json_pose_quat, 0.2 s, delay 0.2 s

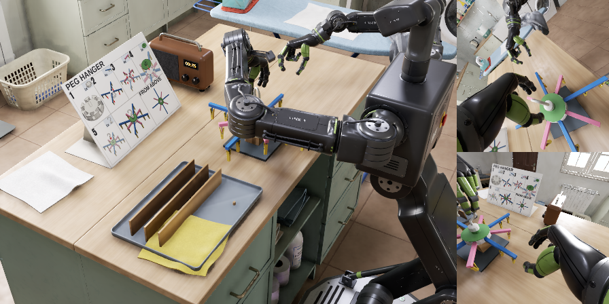R 482 -276 171, 0 50 -86, 98 15 9, 38, tips 15 20 124, 24 73 125, 7 74 125, -9 40 66, -21 39 60. L 494 -42 215, 0 1 -100, 3 100 1, 53, tips 15 -13 125, 24 -80 125, 7 -80 125, -10 -40 65, -21 -39 60. Base. Camera -228 1393 1162, 40 -69 -60, -87 -50 0
{"right": {"position": [0.482, -0.276, 0.171], "rotation": [0.166, -0.620, -0.739, -0.202], "gripper": 0.038, "thumb": [0.015, 0.020, 0.124], "index": [0.024, 0.073, 0.125], "middle": [0.007, 0.074, 0.125], "ring": [-0.009, 0.040, 0.066], "little": [-0.021, 0.039, 0.060]}, "left": {"position": [0.494, -0.042, 0.215], "rotation": [0.002, 0.015, 1.000, 0.005], "gripper": 0.053, "thumb": [0.015, -0.013, 0.125], "index": [0.024, -0.080, 0.125], "middle": [0.007, -0.080, 0.125], "ring": [-0.010, -0.040, 0.065], "little": [-0.021, -0.039, 0.060]}, "base": [0.000, 0.000, 0.000]}

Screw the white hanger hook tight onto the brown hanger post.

{"right": {"position": [0.482, -0.277, 0.171], "gripper": 0.039, "ring": [-0.009, 0.041, 0.066], "little": [-0.021, 0.039, 0.059]}, "left": {"position": [0.492, -0.043, 0.215], "rotation": [0.000, -0.341, 0.940, 0.005], "gripper": 0.052, "thumb": [0.015, -0.013, 0.124], "little": [-0.021, -0.039, 0.059]}}
